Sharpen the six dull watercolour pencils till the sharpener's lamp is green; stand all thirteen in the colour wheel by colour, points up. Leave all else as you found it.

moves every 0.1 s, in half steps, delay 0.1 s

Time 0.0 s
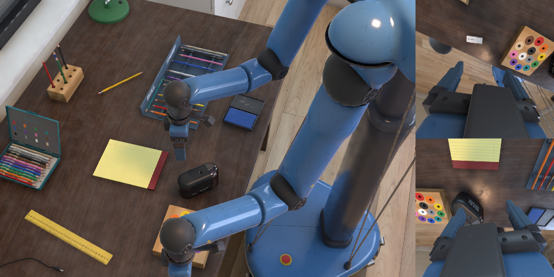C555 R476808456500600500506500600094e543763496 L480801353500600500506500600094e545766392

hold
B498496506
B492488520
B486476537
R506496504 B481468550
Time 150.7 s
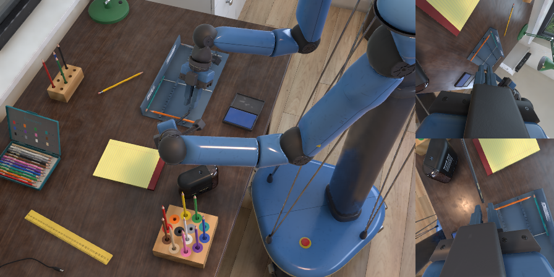C555 R481809494477590463418502558016e572770529 L466795459484568571469428562006e556762421

R500542513506562481500 L493474413453464507500
R497542514508564482500 L483462414451464512500
R495538515509566484500 L482458417450464514500
R492536514508566486500 L489460419450464514500
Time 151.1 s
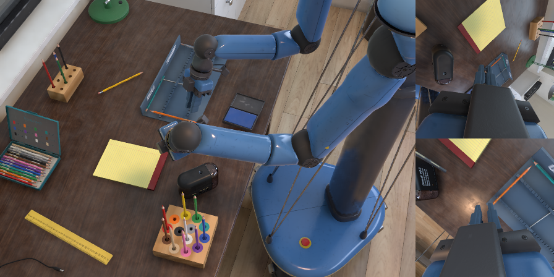C555 R481818497477595479455508589016e571770529 L464789441464586537455449574006e561764422

R492534514507566489500 L502472418446468509500
R492530514508566488500 L514490418444472504500
R493524511509562490500 L524508425446478499500
R496518508508554493500 L530520438453486494500
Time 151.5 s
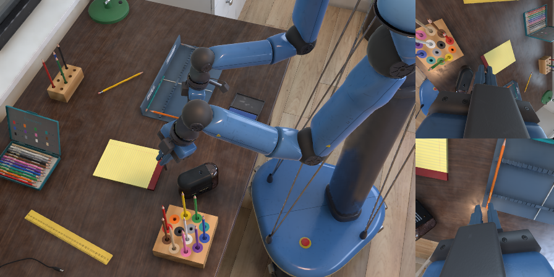C555 R479825500480598497504504600016e566770527 L465784423455589492440477577006e564766425

R498512507505542496500 L528522455462492490500
R500508504504528499500 L522518473476496492500
R501504502502516499500 L513512489485498495500
L505506496
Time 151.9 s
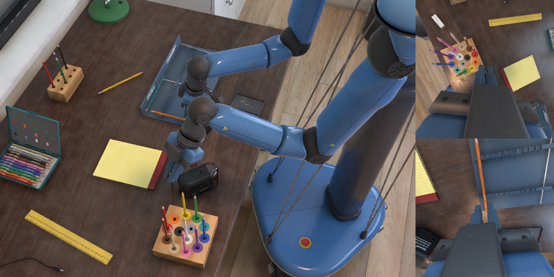C555 R479828502483598506533500595016e564770526 L470789414461586467435500576006e568767426

hold
hold
hold
hold
R500512500 L501500487
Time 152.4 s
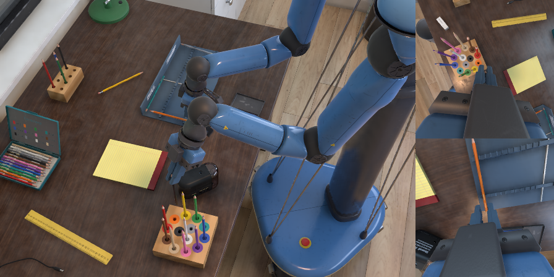C555 R479828501483598506533500594016e564770526 L470789413461586467435500576006e568767426

R502526499 L503500469
R503538497 L506502442
R501544497 L508506423
R501536497 L509510431
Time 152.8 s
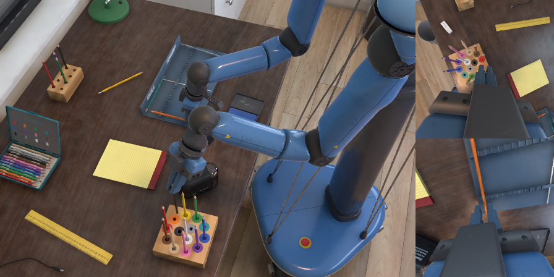C555 R479836501483598506533500594016e563769526 L471790402461586467435500576006e569767423

R502524499 L508514452
R500512500 L502518478
R501504502 L500522496
L501524502
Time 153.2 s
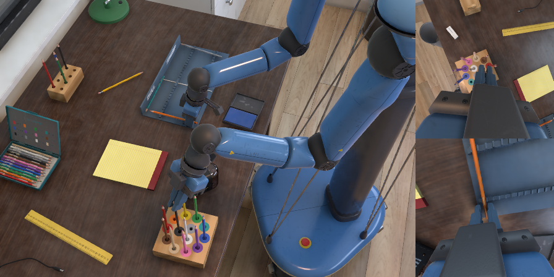C555 R479839501483598506533500594016e563769526 L472794396461586467435500576006e571767422

L501524502
L500528500
L500534500
L500534500
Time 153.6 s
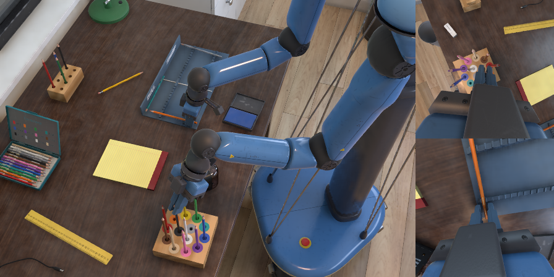C555 R479839501483598506533500594016e563769526 L472801396462586467435500576006e572768422

L503528501
L503516501
hold
L500500500
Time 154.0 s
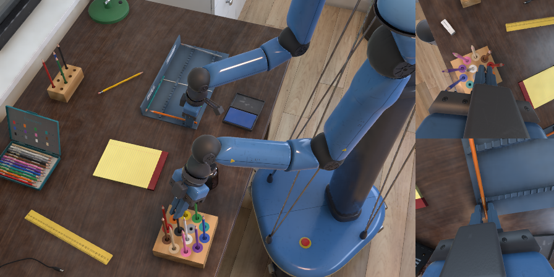C555 R479839501483598506533500594016e563769526 L472805396461586467435500576006e573768422

R500500500500500500484
hold
hold
R500498500
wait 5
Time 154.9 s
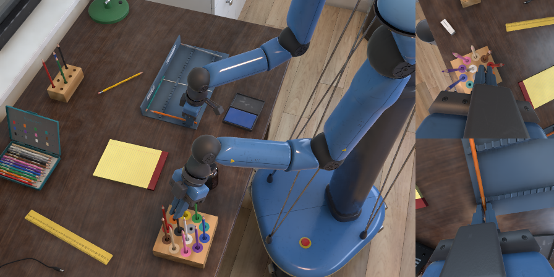C555 R479839501483598506533500594006e563769526 L472805396461586467435500576006e573768422

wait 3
L500500500500500500514
L500500500500500500508
hold
hold
R500492500 L503494501
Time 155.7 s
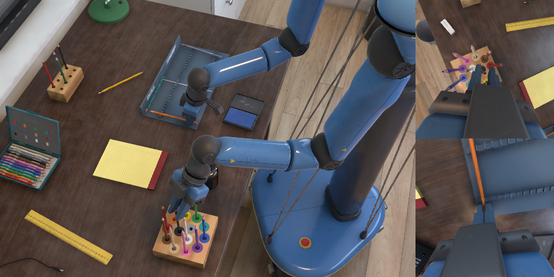C555 R479839501483598506533500594006e563769526 L472805396461586467435500576014e573768422

R500480500 L506488504
R500458500500496500500 L510476511
R497432497497490499500 L519460516
R491424488491476503500 L516452532508506499518
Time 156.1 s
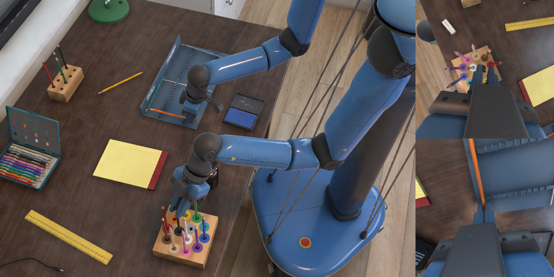C555 R479832501483598505530500595006e564770526 L474801397461586467435500576014e575768422

R484432474482456509500 L503454554518516496500
R479446465479442512500 L489460574528524494500
R476456464478438517500 L479468587533532492500
R479466467477438517500 L475474588537536495500
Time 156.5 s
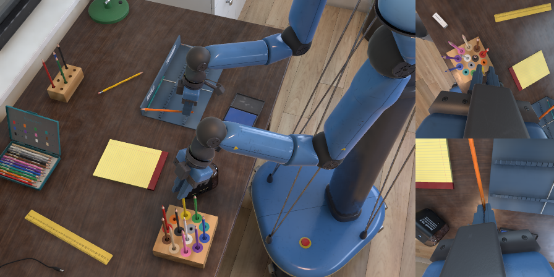C555 R475818495477596485495514599006e564770527 L474791410461591486446490583028e570767422

R484476469475440518500 L475480582541536496500
R488480473475440518500 L478482574544534497500
R493486475475440518500 L478482568546534498500
R498488477473442520500 L479486563547534500500
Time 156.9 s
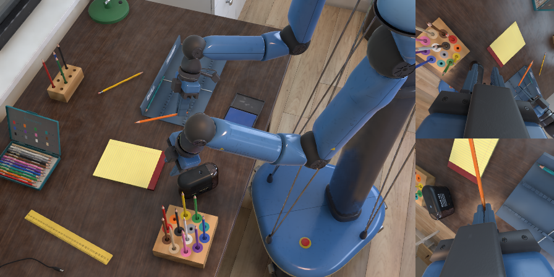C555 R472813488478588457449527582006e562769528 L469787428465591523468465588032e562765420

R504486477474442522500 L480490561547532500500
R511486477477446524500 L484498566547532500500
R514486480481452524500 L484506572545534500500
R513486484486462520500 L487508573541530502500
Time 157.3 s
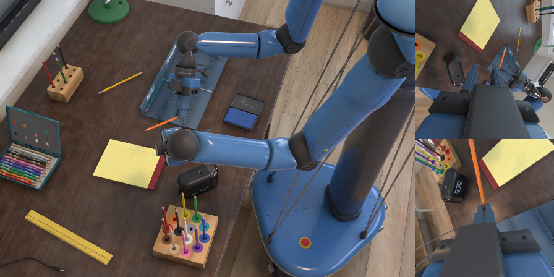C555 R473810483487575435417528548006e560769529 L465786442476576560489436576032e554762418

R508488488492476514500 L489506568537524501500
R506494493496486508500 L492510558526516501500
R503498497 L493518550515508501500
L495522538
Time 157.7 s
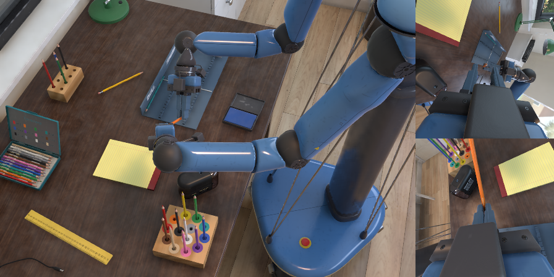C555 R475808481492570429408522532006e559769529 L463788456487560579500420561032e550759419

L496518525
L497510514
L498504505
hold
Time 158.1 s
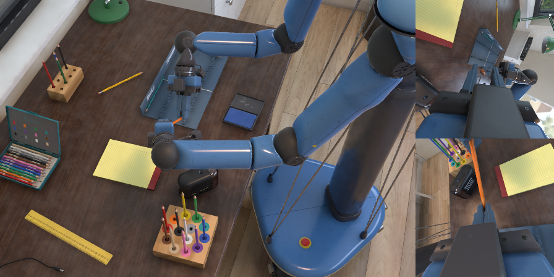C555 R475808481492570429408522532006e559769529 L462791461487559580501419559032e549759420

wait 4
L502500499500500500468
hold
hold
hold
